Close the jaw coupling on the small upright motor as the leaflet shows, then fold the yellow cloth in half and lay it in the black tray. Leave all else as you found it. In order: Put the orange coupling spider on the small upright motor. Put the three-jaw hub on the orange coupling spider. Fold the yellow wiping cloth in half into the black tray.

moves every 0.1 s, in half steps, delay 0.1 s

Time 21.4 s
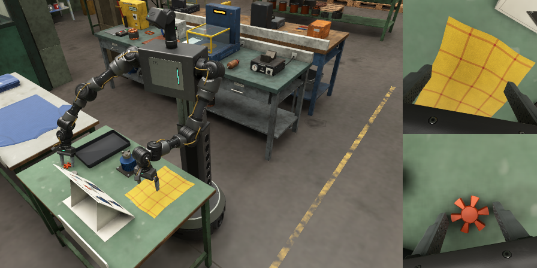C538 R267825602490594469405500531063e314716648 L417791517500600500412500547110e474749569

R502500499500500500495
hold
R500498500498500501495
hold
R500500500500500500495
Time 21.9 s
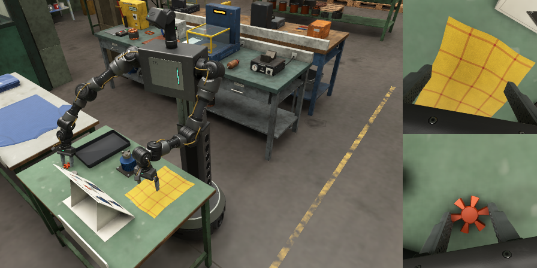C538 R267825602489594468405500531054e314715648 L417791517500600500412500547110e474749569

R502500499
R502500499500500500495
hold
hold
hold
R514476497500496500500
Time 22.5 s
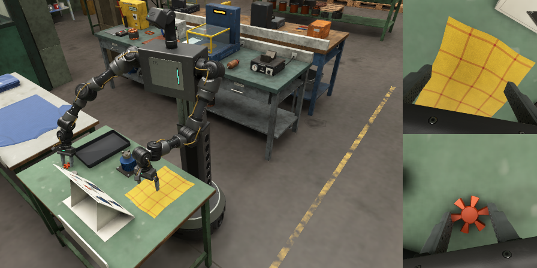C538 R267825602489594468405500531053e314716648 L417791517500600500412500547110e474749569

R533452493500492500500e460438544
R558430489500488500500
R582428487501484497500
R592424482499482498500
R594424481499480498500
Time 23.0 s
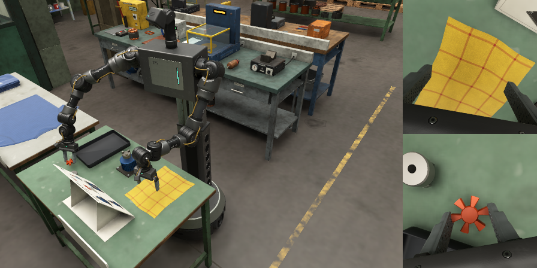C538 R280812599492594468403500523053e306700661 L417791517500600500412500547110e474749569

R594428481500480500500
R596428480502480499500
R596430480502482499500e490462510
R596432480499482498500e492466502
R600438480499480498500
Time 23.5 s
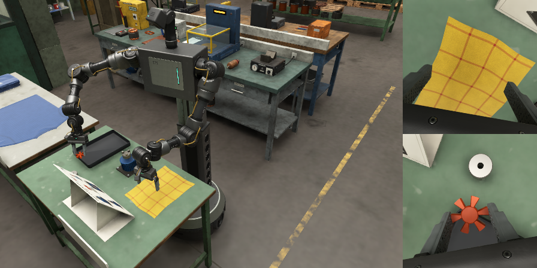C538 R303794594497594467400500507053e303690666 L417791517500600500412500547110e474749569

R603444480502480499500
R610454481502482499500
R613462482500482500500
R617480489500480500500
R620492494499480498500e509512445
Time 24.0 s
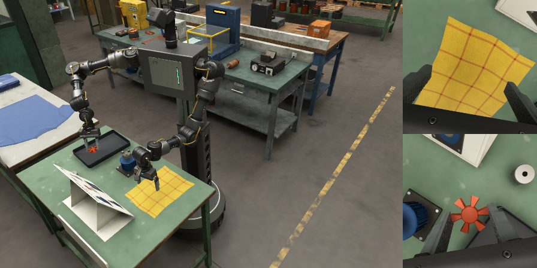C538 R330782589503594467400500491053e303689660 L417791517500600500412500547110e474749569

R620502499501482497500e510518440
R622506502500482500500
R621508505500480500500
R617508507500482500500
R600504505502484499500
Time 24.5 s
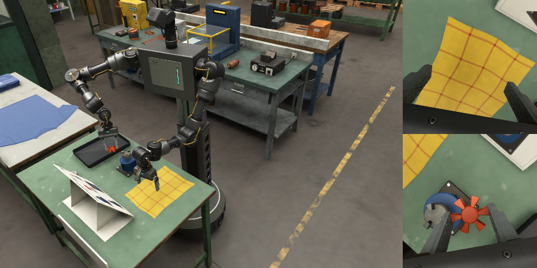C538 R359783588509594467403500474053e307696644 L417791517500600500412500547110e474749569

R580502504502488499500
R544500501500492500500
R517500502
hold
hold
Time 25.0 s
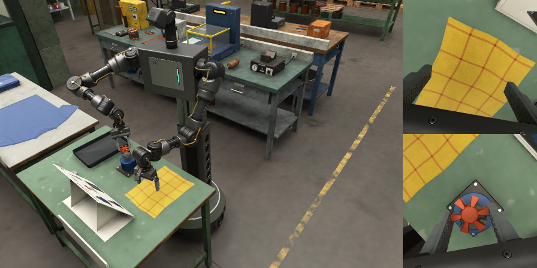C538 R373783588511594469405500467053e310699635 L417791517500600500412500547110e474749569

hold
hold
R496516509
R493530520500502500500e496516527
R494536522
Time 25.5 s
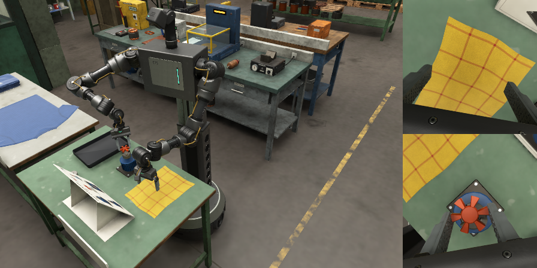C538 R373785589511594469405500467053e310701638 L418792517500600500412500547110e474749569

R496528514
R498524505
R500522500
R501520497
R502518499
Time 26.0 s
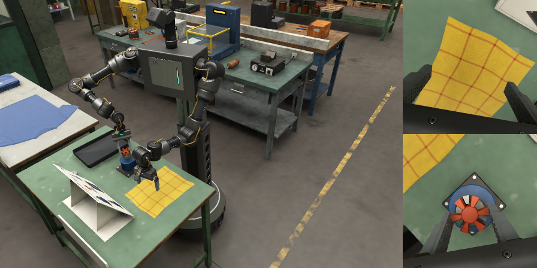C538 R372792592511594469405500468053e311705641 L417791517500600500412500547110e474749569

R500512500
hold
hold
hold
R501502502500500500519
hold
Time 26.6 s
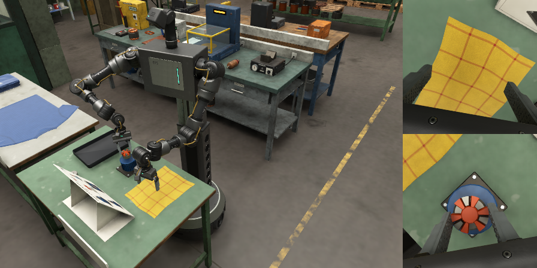C538 R372794592511594468405500468053e311706642 L417791517500600500412500547110e474749569

hold
R500500500
hold
hold
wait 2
R496476500500502500500
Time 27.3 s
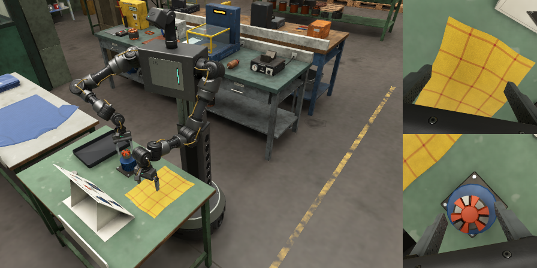C538 R372794592511594468405500468072e311706642 L417791517500600500412500547110e474749569

R486454499500504500500
R454446495503514501500
R422458495504526500503
R396476488503534501500e474452544
R385498485503534501504e479464545
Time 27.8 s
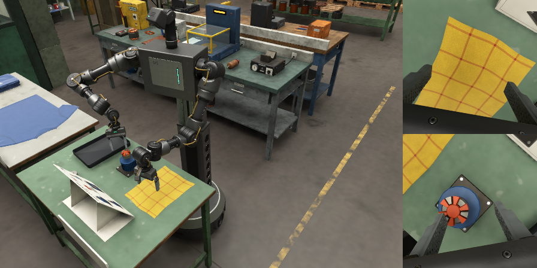C538 R358784591506595468401500483075e306696647 L418791517500600500412500547110e474749569

R386518482503534501500e488480536
R388528479503534501500
R392534477503534501500
R395538478503532501500
R394542480503534501500
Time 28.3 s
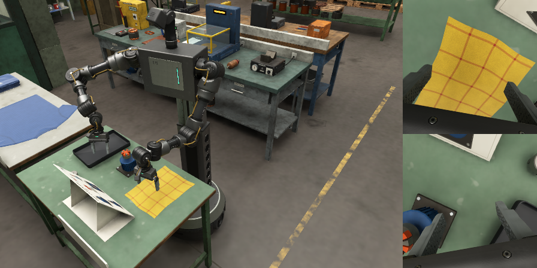C538 R330791586497596471401500512076e304694653 L417791517500600500412500547110e474749569

R394546480503534501503
R397548478502534499500
R398550480502534499500e511516469
R397548478503534501500e514520463
R403546480503532501500
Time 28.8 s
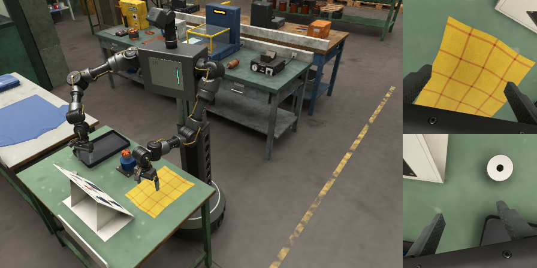C538 R304803582490596475409501540079e307698648 L417791517500600500412500547110e474749569

R418540483503528501500
R437532489502522499500
R464516492500514500500
R487506498
hold
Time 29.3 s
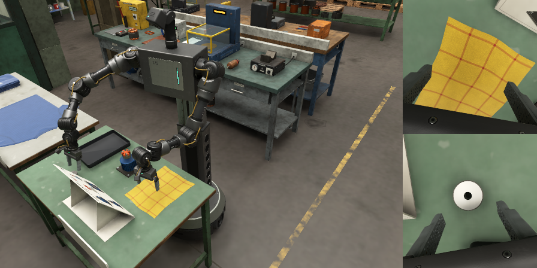C538 R290810579487597478416501555079e310703642 L417791517500600500412500547110e474749569

hold
hold
R493516488500484500495
R487530475500470500500
R486538471500468500500
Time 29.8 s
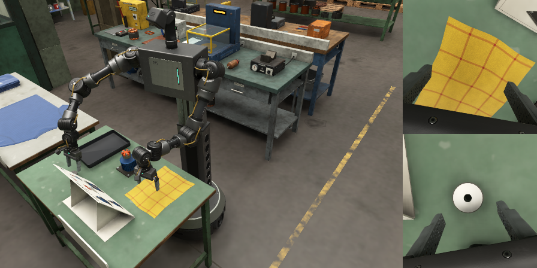C538 R289813577489597477412501547074e312705638 L417791517500600500412500547110e474749569

R488540477501476502495
R493540488501486502500
R497538495
R500524500
hold
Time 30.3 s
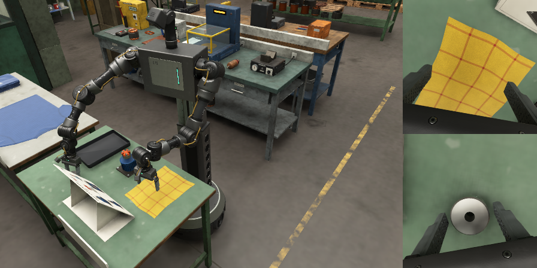C538 R287822574491597477407500536069e319713630 L417791517500600500412500547110e474749569

R500500500
hold
hold
R500500500500500500493
hold
R502500499500500500493
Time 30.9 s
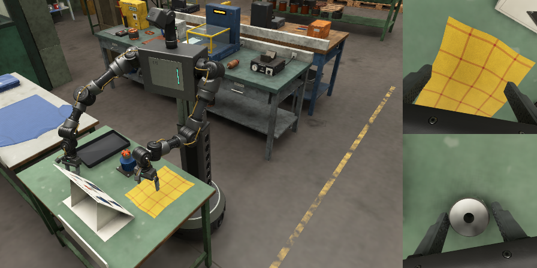C538 R287822574491597476407500536062e319713630 L417791517500600500412500547110e474749569

R502498499500500500493
R500498500500500500493
R500498500500500500493
hold
hold
R500500500500500500493
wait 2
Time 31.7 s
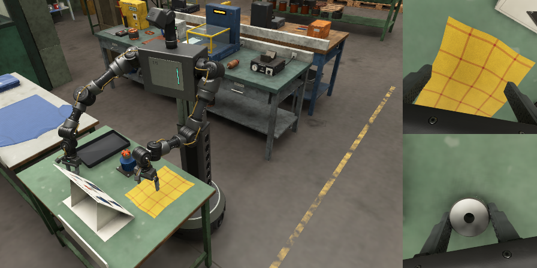C538 R287822574491597476407500536053e319713630 L417791517500600500412500547110e474749569

R508470502500498500500
R520438507500494500500e454442541
R539408513498488501500
R563400520499484498500
R583404523499482498500
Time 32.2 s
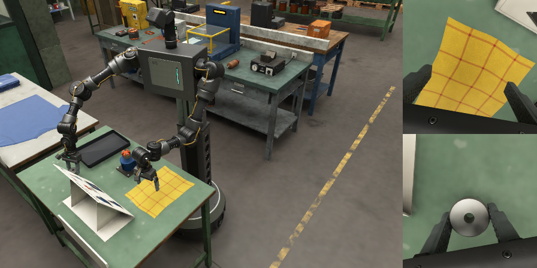C538 R293810576492597476405500531053e309701640 L417792517500600500412500547110e474749569

R594414522500482500500
R603430522500482500500
R608436519500482500500e486468521
R614444522501482497500e491474509
R617450523501482497500e496482497
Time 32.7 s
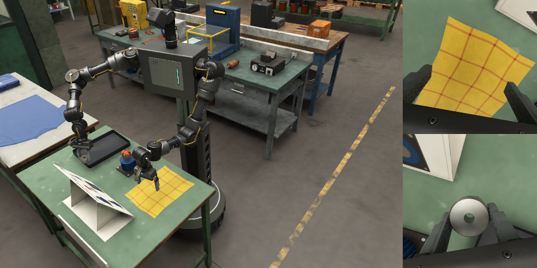C538 R316792581495597475401500517053e304691649 L417792517500600500412500547110e474749569

R620458524500482500500e499490489
R622462523500482500500e505496472
R621468521500482500500e510502460
R621472518499482498500e517506448
R625478521500482500500e524512430
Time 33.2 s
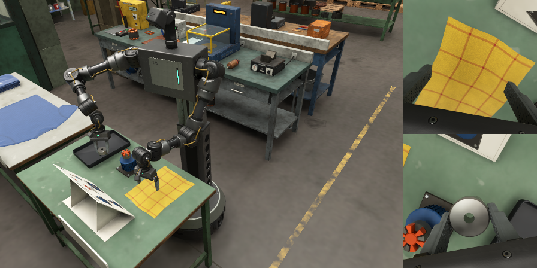C538 R346783586499597474400500502053e306691642 L417791517500600500412500547110e474749569

R621480521500482500500e531514419
R603486517500486500500e535514422
R582490512502488499500e533512432
R548494508e523510458
Re509504484
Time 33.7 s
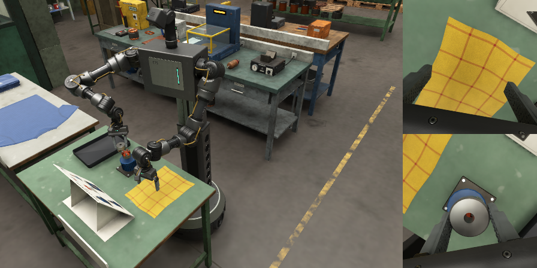C538 R371780589503597475401500489053e313694625 L418791517500600500412500547110e474749569

R501498502
hold
hold
R501514506
R500532513
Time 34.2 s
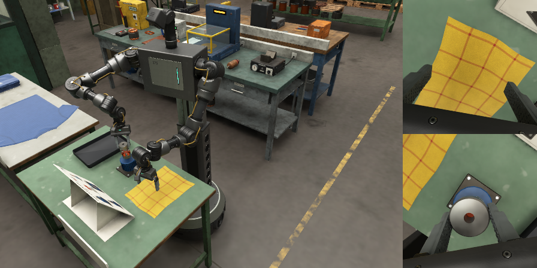C538 R372780589503597475401500489053e313695625 L417791517500600500412500547110e474749569

R499538514e497528524
R498528508e499522519
R499522503e500514512
R501518502e500512509
R502516499e499510507
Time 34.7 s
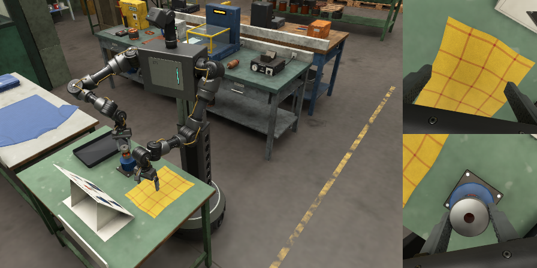C538 R371788591503597475401500489053e314701629 L417791517500600500412500547110e474749569

R501516502e500514509
R501510502e498508505
Re499502503
R500500500
hold
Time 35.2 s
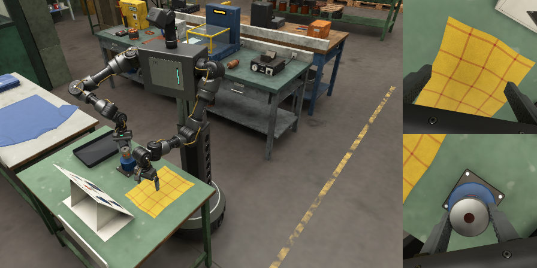C538 R372791591503597475401500489053e314703630 L417791517500600500412500547110e474749569

hold
R500502500498498501519
hold
R500502500500500500500
R500502500
hold
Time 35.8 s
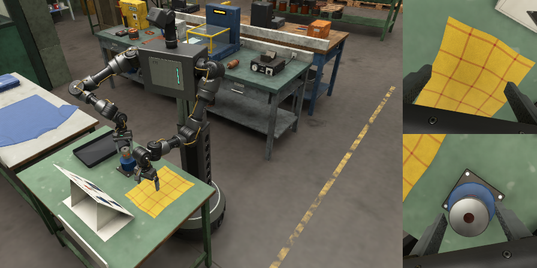C538 R372791591503597475401500489072e314703630 L417791517500600500412500547110e474749569

hold
hold
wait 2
L494496494496504500500
L485492485487512500500
L475484475478522501500
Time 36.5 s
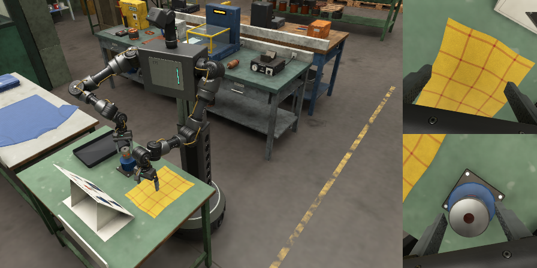C538 R372791591503597475401500489072e314703630 L416791515499600496413501550110e474749568

L462478468470532500500
L448472467464540501500
L435468469458550502500
L424468478454560502500
L417470493454570502500e516484459
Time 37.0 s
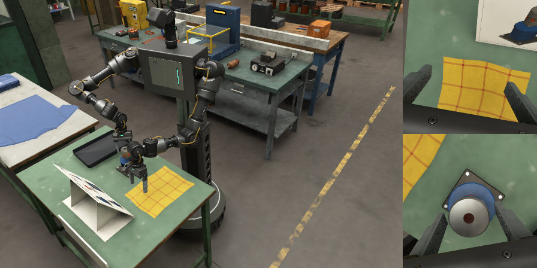C538 R372791591503597475401500489072e314703630 L402784508491594466437521575110e476746561

L413480511455578502500e518480454
L412488530459582500500e520474448
L416498543464582501500e519468442
L430506552473578501500e517458436
L455522556484574500500e518450433
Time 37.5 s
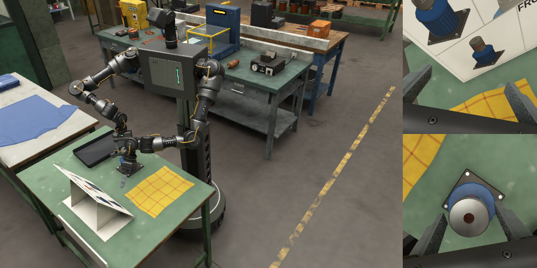C538 R372791592503597475401500489072e314703630 L382782516461579453493549587110e479739547

L486542558492572493500e520444432
L524562553501564486500e523442433
L562576543507558476500e525438437
L597582532512548468500e525436441
L628584517517540461500e525436445
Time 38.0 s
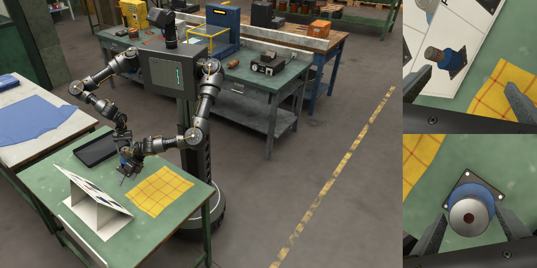C538 R372791591503597475401500489072e314703630 L390797528454585476545546577110e485724531

L646574505520530457500e524442453
L655560493519520455500e524444457
L658546485517512456500e523446463
L647532482516506462500e518452470
L629520482513502466500e515460478
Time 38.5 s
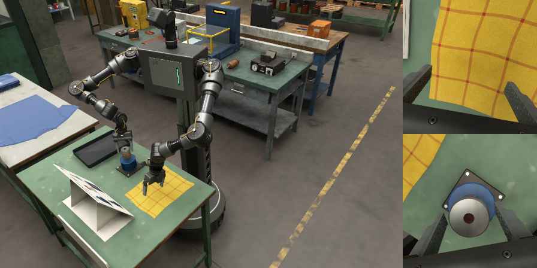C538 R372791591503597475401500489072e314703630 L427811526484599494568515571110e491711521

L606510486512498471500e512470484
L578504489508498477500e508478489
L547500490504498486500e502486492
L520500496
L504500500
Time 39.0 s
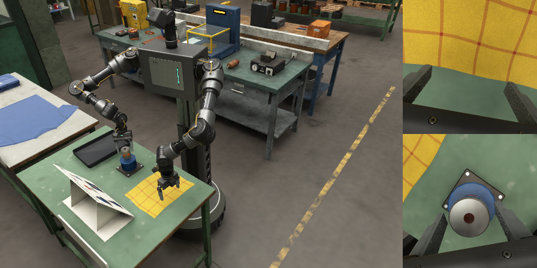C538 R372791591503597475401500489072e314703630 L444812523500600499569501573110e493706518

L501500502502500499500
hold
hold
R500474500
R504452495500498500495
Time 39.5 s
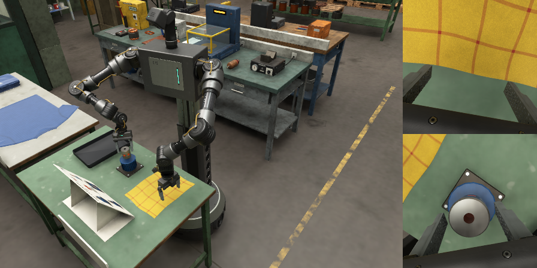C538 R372790592503597475401500489072e314702630 L444813523500600500569500573110e493706518

R522446474503488501500
R546462455510476501493e537462409
R564492438513468502493e559478395
R572518431514464504500e574502401
R572544436512464505494e581526415
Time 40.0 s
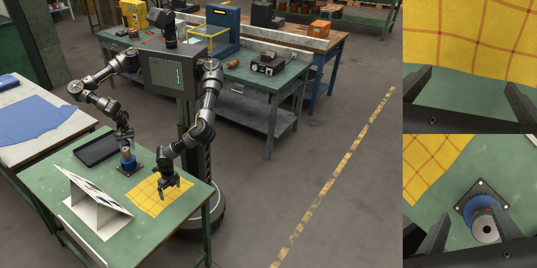C538 R383784580506598483405500469061e323696610 L444813523500600500569500573110e493706518

R566558441512464505500e583534427
R559570450513464507495 L498498501
R557574451511462508500
R557578453511462508500
R553578455509464509500
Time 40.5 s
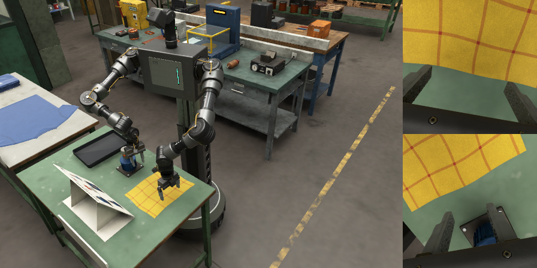C538 R397801567504600495420500440050e345706593 L444812523500600500569500573110e493706518

R543568461507470508500
R531552469506476506500
R516530484502486504500
hold
R500500500
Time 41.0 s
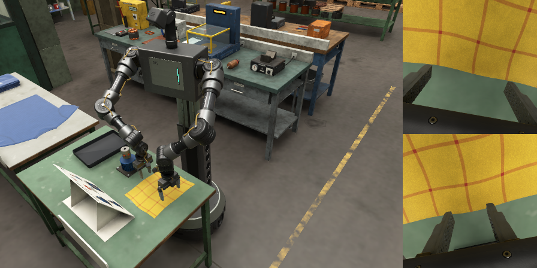C538 R404812560500600500431500427050e360711588 L444812523500600500569500573110e493706518

hold
R500500500
R501508502 L501508502500500500478
R500524504 L503522505500498500500
R500536504500498500500e514514501 L502536508500498500460
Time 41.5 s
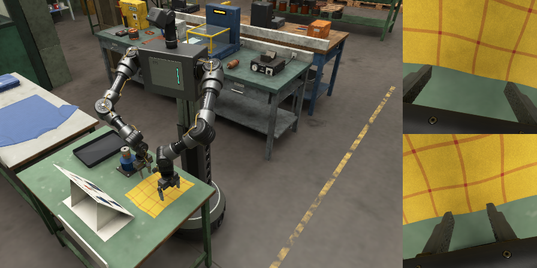C538 R404814560500600500431500427050e361712588 L444814523500600500568500573110e492707519

R500540504e517518502 L502540508498498501460
R499540503500496500500 L502540508498498501460
R500538504 L502538508
R500534504 L500534504500498500460
R501528502 L499528503500500500463
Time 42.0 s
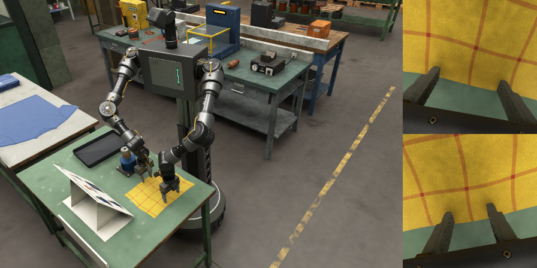C538 R404824561500600500433500426050e364717589 L445824525500600500567500574073e491714523

R501522502 L501520502
R500510500
L500504500
hold
hold
R500504500500500500495 L500504500500500500495
